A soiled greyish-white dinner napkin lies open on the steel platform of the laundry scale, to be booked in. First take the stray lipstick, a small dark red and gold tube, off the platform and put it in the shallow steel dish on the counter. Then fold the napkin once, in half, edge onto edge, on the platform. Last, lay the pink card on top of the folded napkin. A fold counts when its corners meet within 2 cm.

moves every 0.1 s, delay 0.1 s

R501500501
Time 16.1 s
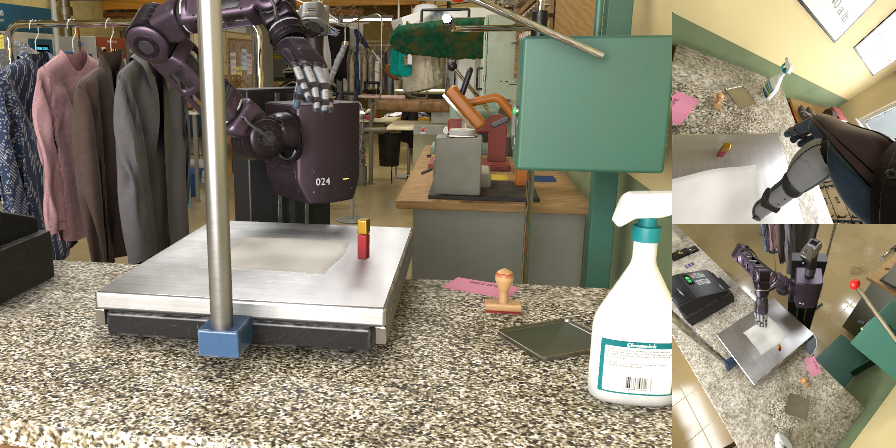C513 R490521558500600500557500418081t513490603i518589604m503590605r489590602l476588586e415489601

Rm500499500
Ri498500500m500484499r500491501l500498501
Ri496500500m500463488r500464495l502480506
Ri496500500m501454468r502447472l505455497
Rm502466464r502458456l506449473
Rm501486474r502482464l503470461
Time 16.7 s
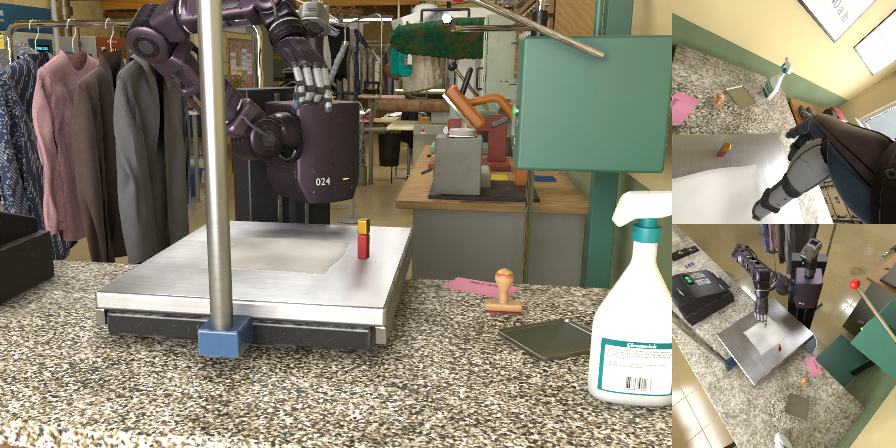C513 R490521558500600500557500418064t513490603i514589604m504544583r490541585l480552588e415489601

Rm501496489l502491469
Rm500499494l500500489
Rr500500496l501500496
Rr500500498
R498499499500501499500r500500498
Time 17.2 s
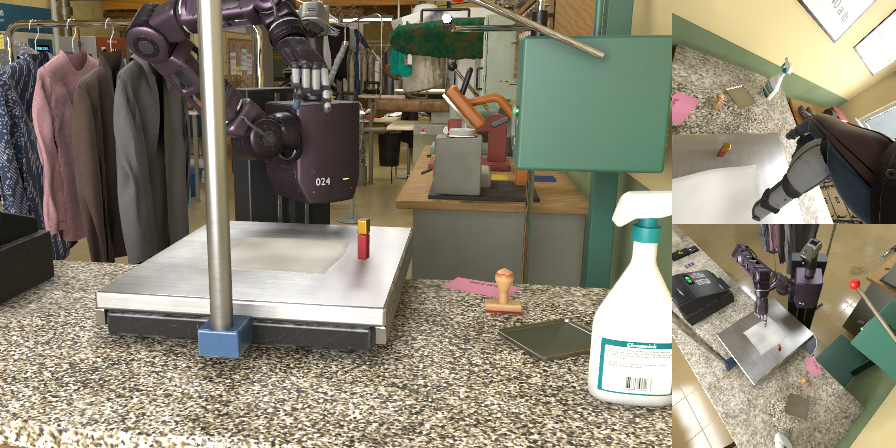C513 R490521558500600500557500418060t513489603i513588604m505536563r491533557l482532551e415489601

R493499496501502498500l500500499
R487500494501503496500e488508504
R482500492502504495500e484510507
R477501491502505494500e481514507
R474503489503505492500e478519506
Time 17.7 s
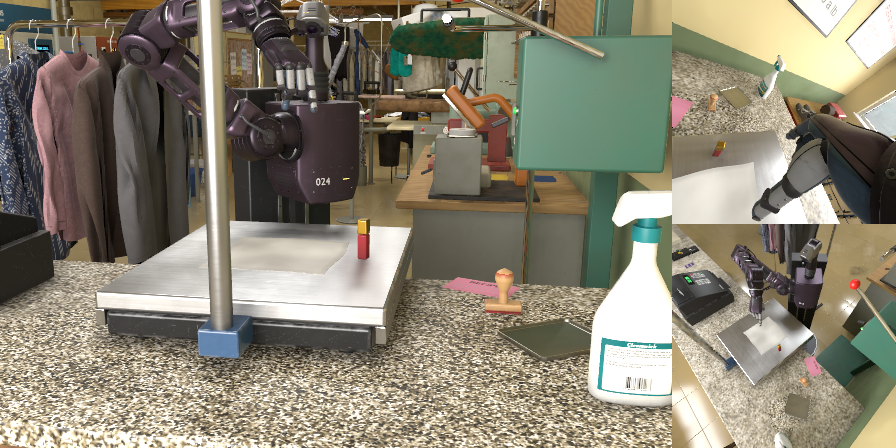C513 R484521555507600502552498415060t513489603i513588604m505536563r492533556l482533550e410492602

R472507488504505490500e476524505
R472510487505505489500e476529504
R473514488506504488500e477533502
R477519488507502487500e479536500
R483523489507501487500e482538496
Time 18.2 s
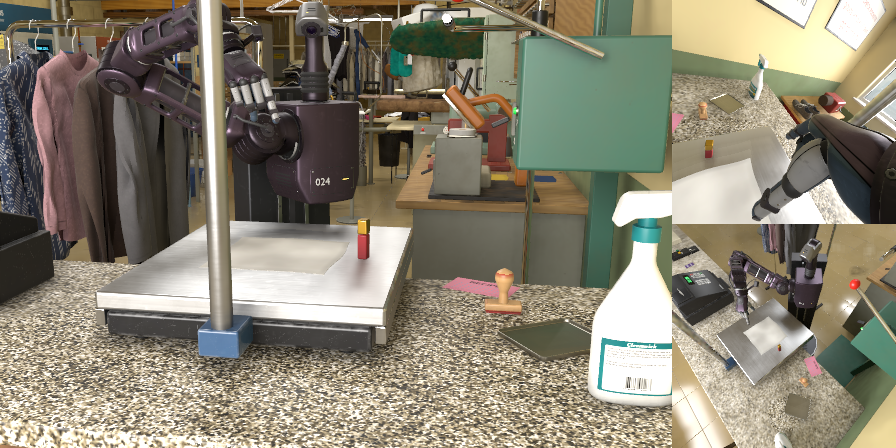C513 R470526549528596510545496411060t513489603i513588604m505536563r492533556l482533550e398506605

R490527489508499487500
R499529490508496487500e491541488
R508530492507494488500e497541483
R517529494507492489500e502539479
R526527496506490490500e508534475
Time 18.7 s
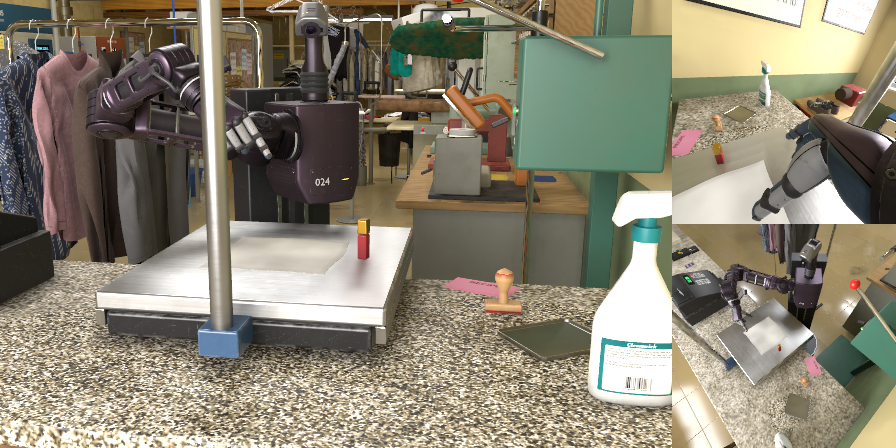C513 R469542544550582527551497414060t513489603i513588604m505536563r492533556l482533550e392531597

R534525498505488492500e512528473
R539522501504487494500e516521472
R542517504503486496500e520516472
R542514507501486498500
R541511509500486500500
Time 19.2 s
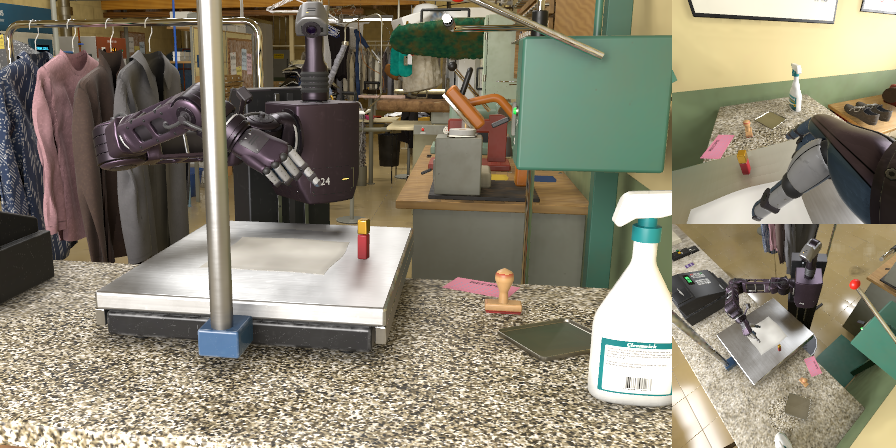C513 R487552545550575543568496427060t513489603i513588604m505536563r492533556l482533550e399541585

R539509510498487501500
R534506509497488502500
R530504509497489503500
R525503509496491504500e518489485
R521503508495493505500
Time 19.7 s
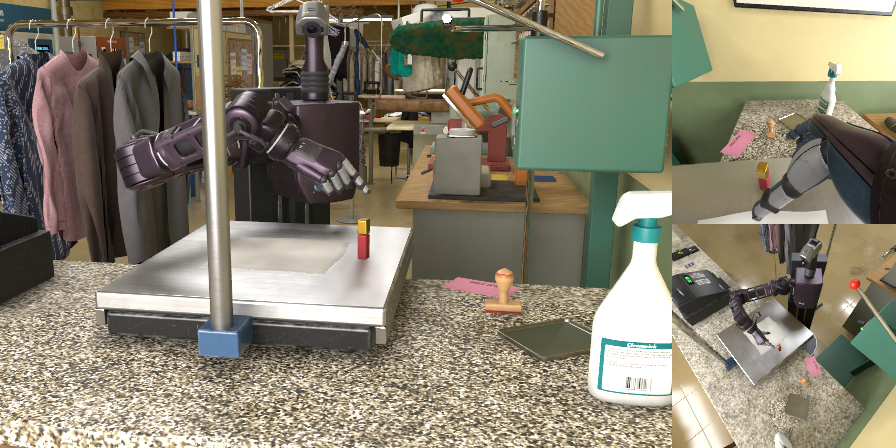C513 R506556549535579550584497445060t513489603i513588604m505536563r492533556l482533550e416546570

R515501506495494505500
R512502505496495504500
R509501503497496503500
R506500502498498502500
R504500502498499502500
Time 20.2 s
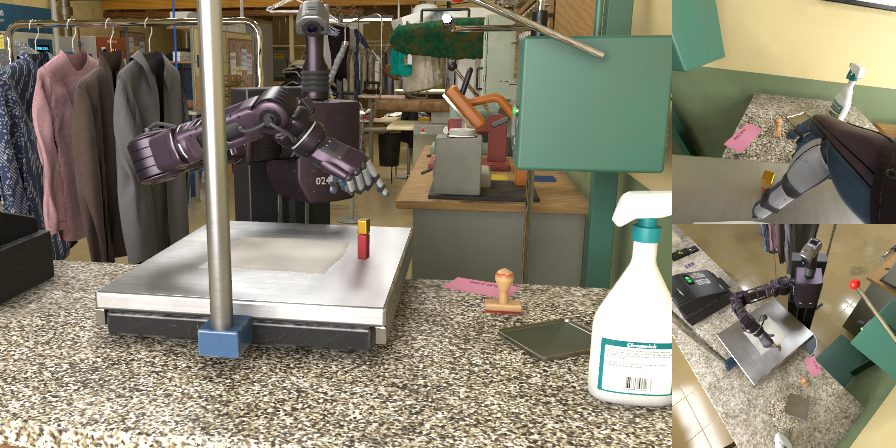C513 R511557551526584547588500452060t513489603i513588604m505536563r492533556l482533550e422544567

hold
hold
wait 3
R501499502
hold
R501499502
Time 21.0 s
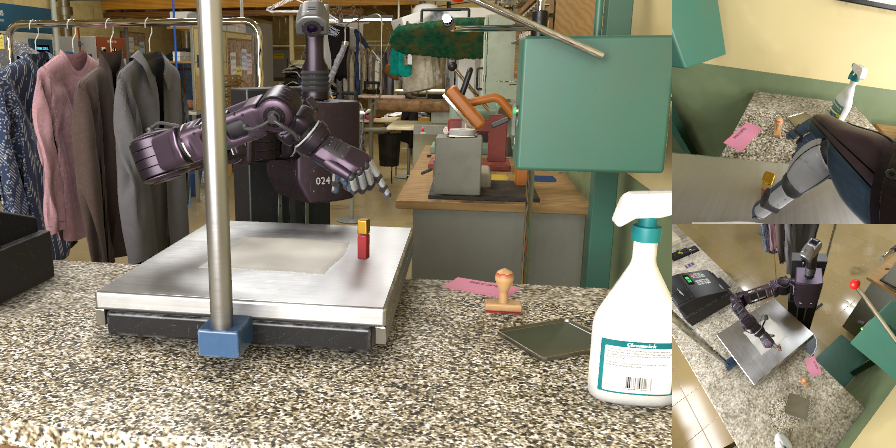C513 R512557551525585547588500453060t513489603i513588604m505536563r492533556l482533550e422544566

hold
hold
R501506503500498500500t500502501i499497501
R501513504500497500500t500512501i499488501
R502522505500496500500i500488501
R502528505500495500500t500512500i500490500
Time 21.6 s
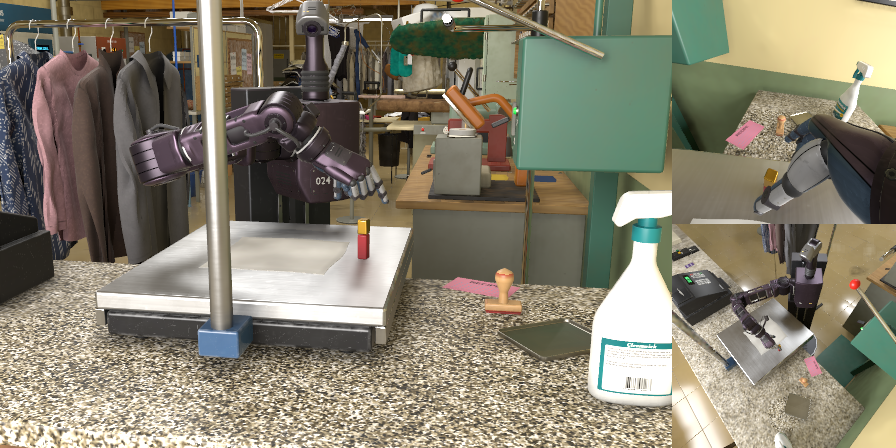C513 R512562553523585548590500456045t513499605i513577606m505536563r492533556l482533550e422546567

R502528504500496500500t500511500i500490500
R502525503500498500500i500495500
R501517502500499500500i500496500m500500499r500501499
R501511502i500497500
R500505502t500502500i500496500
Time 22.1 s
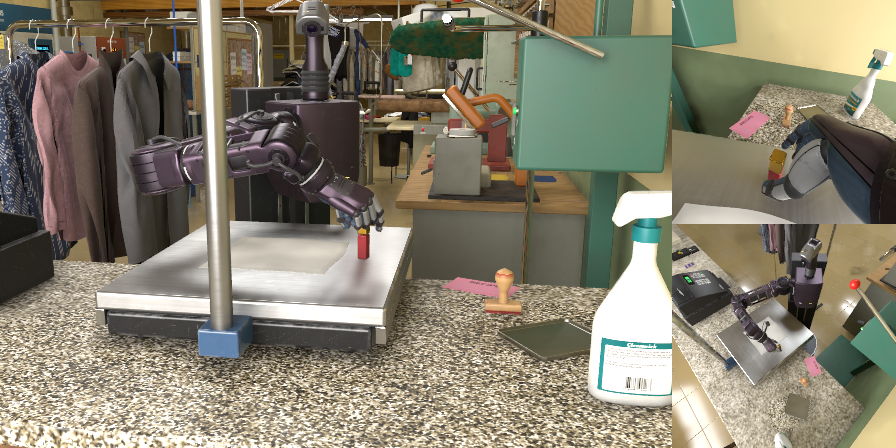C513 R512573553521585549592500460030t513510605i513569606m505536562r492534556l482533550e422549567

Rt500503500
Rt500504499i500495499
Rt501510499i501490498m500500498r500500498l500501498
Rt500505500i500494500m500500501r500500501l500501500
Rt500510500i500490500r500500501l500500501
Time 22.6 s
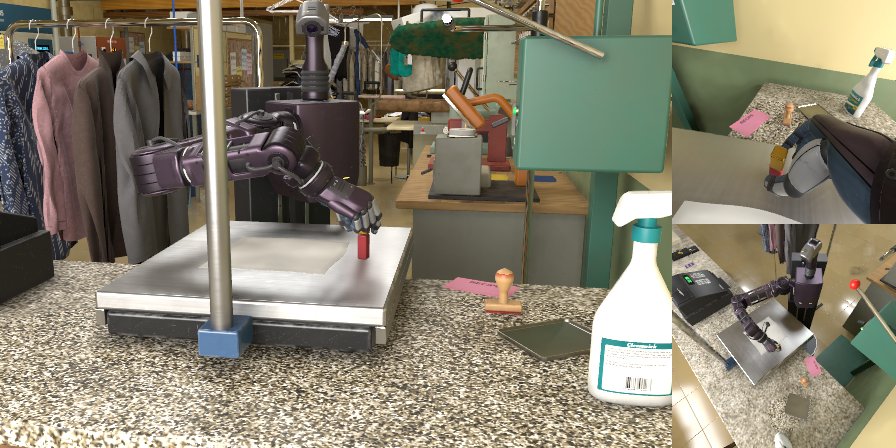C513 R512574554521585549592500460017t513518604i513558605m505536561r492534554l482533549e421550567

Rt499510501i500492501
Ri500496500
R501500501t500504500i500497500
Rt501503498i501493498m500500499r500500499
Rt501508497i502487496m500500497r500500497l500500498
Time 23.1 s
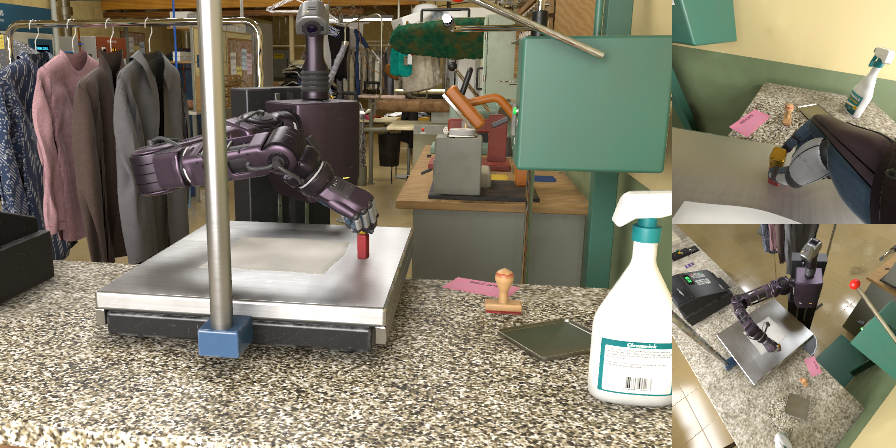C513 R512574554521585549592500460007t513525605i513554606m505536563r492534556l482533550e421550567

Rt501513495i502484494l501500498
Rt501515495i502486495m500500497
Rt501515495i502486495m500500497r500500498l501501498
Rr500500498
Rm500500497r500500498l500500498
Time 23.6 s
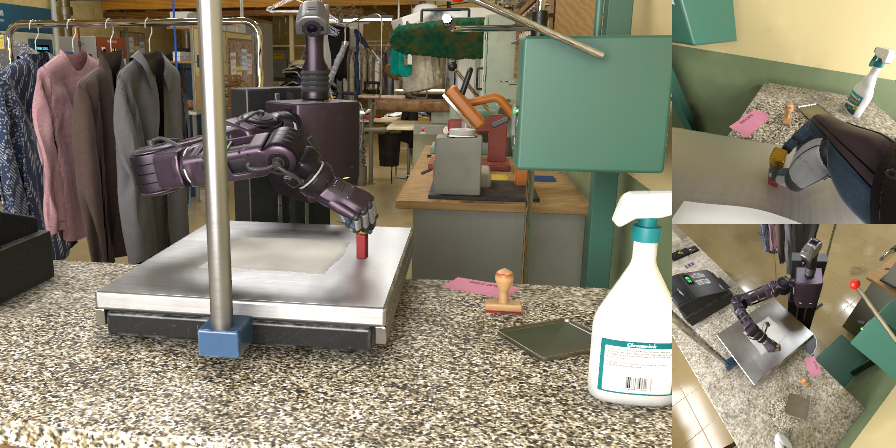C513 R512574554521585549592500460006t513525604i513551605m505537558r492534552l483534547e421550567

hold
R501498501m500500497r500500498l500500498
R502494500
R504488499
R509483496500502500500i503485495m500501498r500501498l500501498
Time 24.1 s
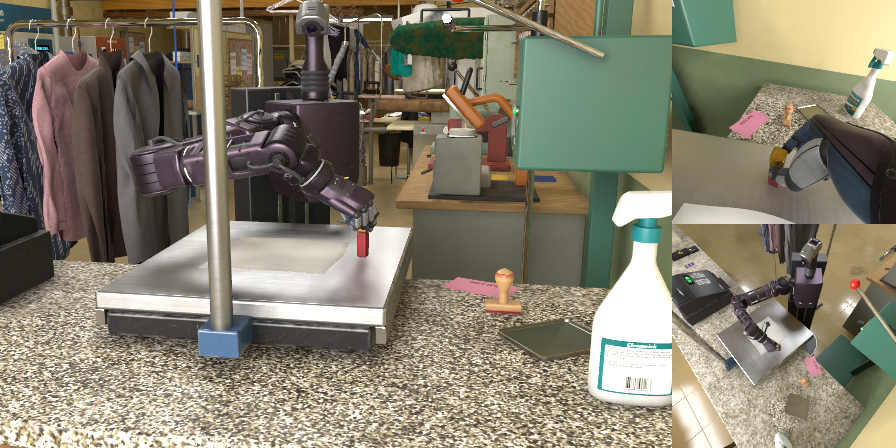C513 R513573553521585549592500460006t513525604i513551605m505537554r492534550l482534545e422550567

R515481492500505500500
R523485488500509500500
R529492484500513500500
R534498481499516500500t502514496r500501499l500501499e524494490
R536500479499518500500
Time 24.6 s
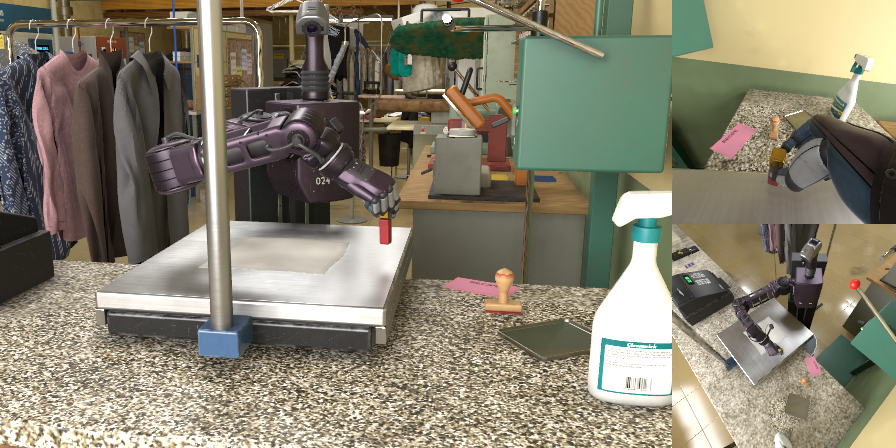C513 R525566545530585544583500444006t512526604i515551606m505538553r492535548l482535543e433547562

R536501479500518500500
R537502479500518500500
R537502479499519500500
R537502479499519500500
R536502480499519500500t503515495r499501500
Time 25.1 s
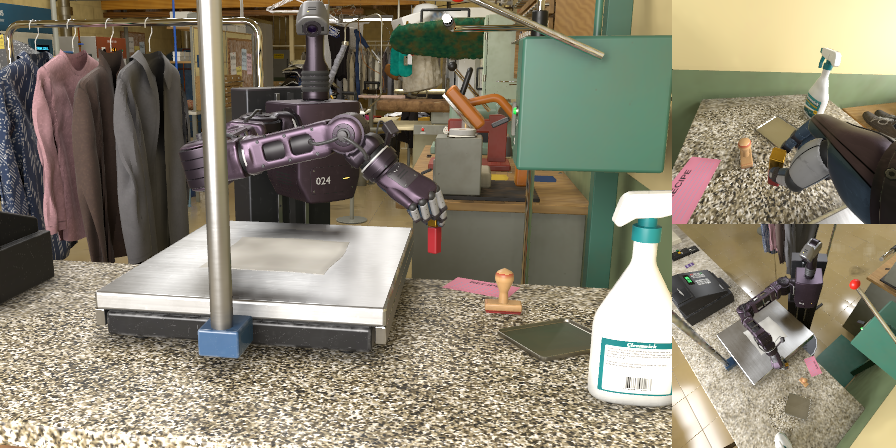C513 R545567533542585533561501421006t512525604i515551606m505538553r492536547l482535542e449545558

R536502480499518500500
R537501480499518499500
R537501480499519499500
R537502480499519500500
R536504480500518500500
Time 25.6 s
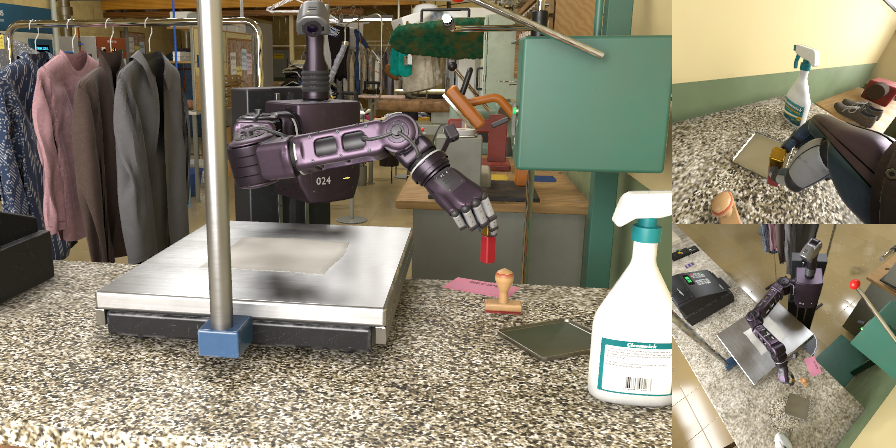C513 R564568521550585517532500405006t513526604i515551606m505538553r491536547l482535542e471544558

R533511482500515500500e545496510
R530519484499512500500
R524528486499507500500t503514496i501485494
R519535489499503500500
R513531493
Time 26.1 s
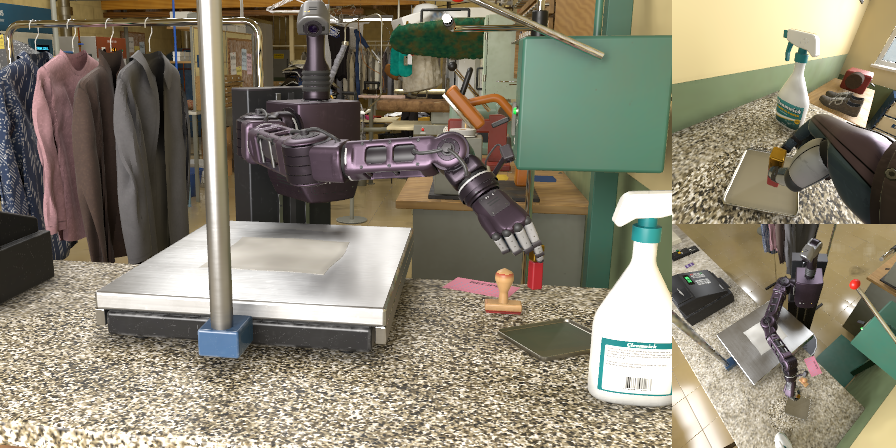C513 R578577513552585509515501401006t514525604i514551605m505538553r491536547l482535542e489545563

R508522496
R503511499
hold
hold
R500499501
hold
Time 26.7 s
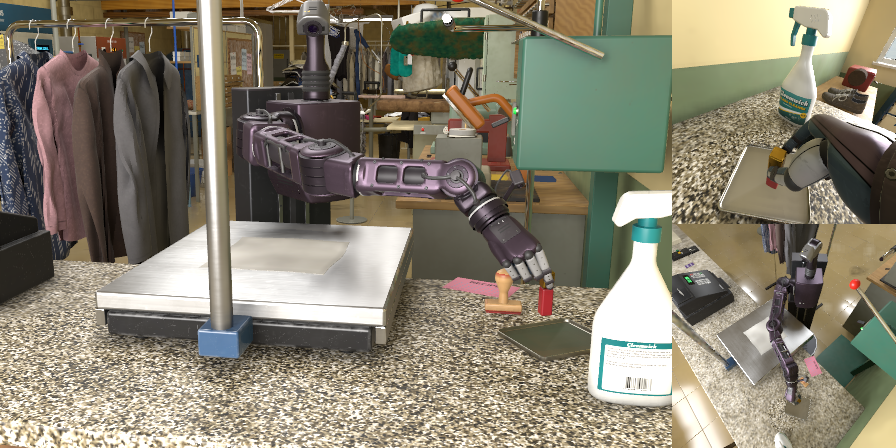C513 R581585511553585508515500401007t515525604i513550605m505538553r491536547l482535542e496550567

hold
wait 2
Rt500515495
R500499502
hold
hold
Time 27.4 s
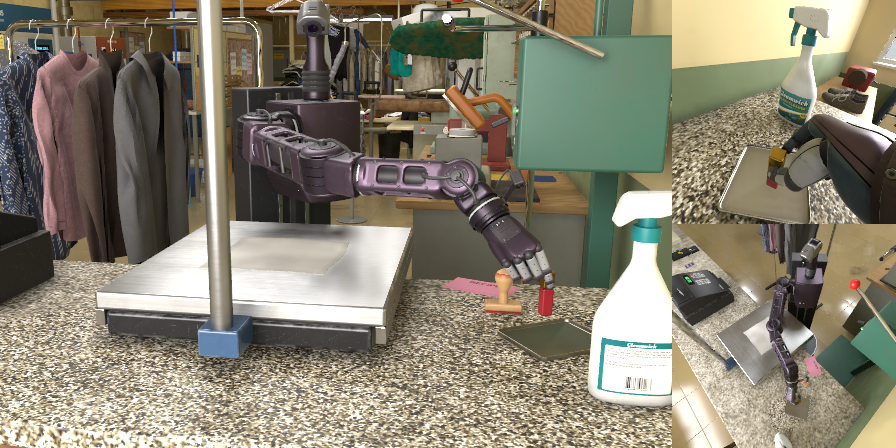C513 R581585511553585508515500401007t514525604i513551605m505538553r491536547l482535542e496550567

R500502502
R500506502
R500510501
R500514501
R500514502
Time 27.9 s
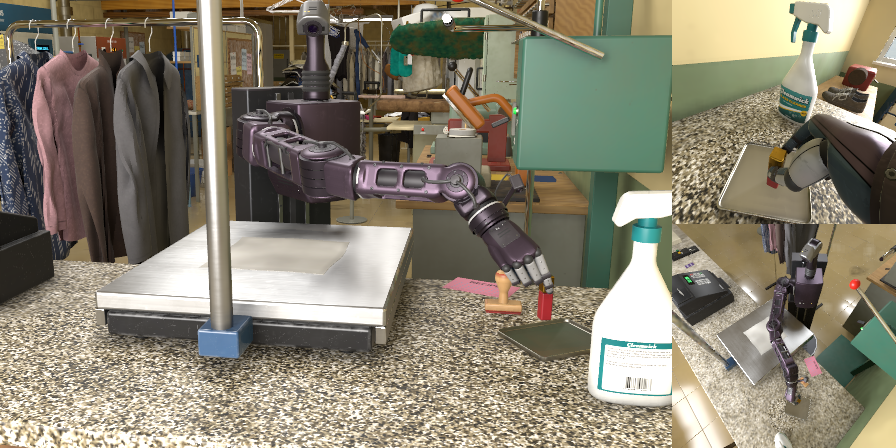C513 R581588511553585508515500401006t514525604i513551605m505538553r491536547l482535542e496551567

R501511502
R501507502
R500504502
hold
hold
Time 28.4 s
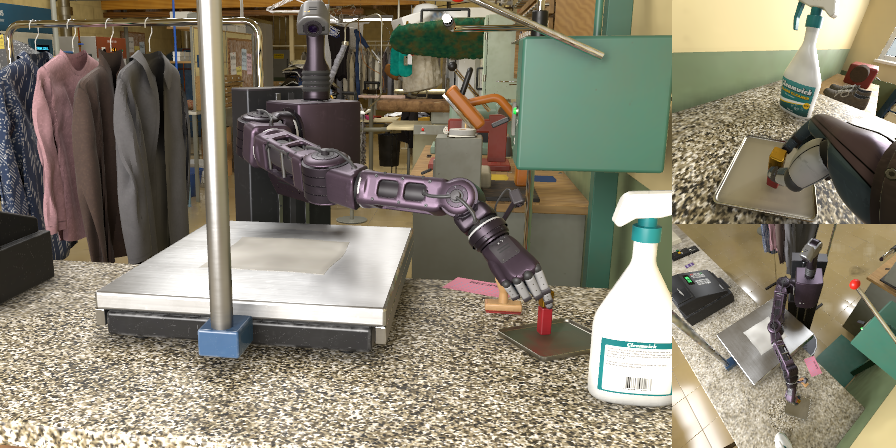C513 R581593511552585508515500401006t514525604i513551605m505538553r491536547l482535542e497554568

hold
Rt500508498i501493498
Rt501500500i500499500
Rt500498500i500502500
Rt500496500i500504500
